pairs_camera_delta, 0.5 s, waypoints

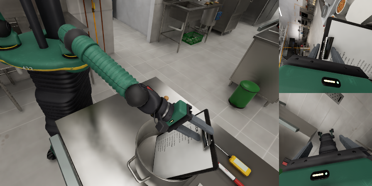R -649 -101 494, -7 72 69, -99 -12 2, 110. L 213 136 496, 85 50 19, -49 57 66, 47. Base. Camera 701, 7 -72 -69

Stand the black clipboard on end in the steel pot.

R: position x=+0 y=+0 z=+0 rotation rx=-0.1 ry=+0.0 rz=+0.0 | L: position x=-21 y=-13 z=-4 rotation rx=+0.2 ry=+0.3 rz=-0.3 grip=+3 | base forward=+0 left=+0 turn_left=+0.0
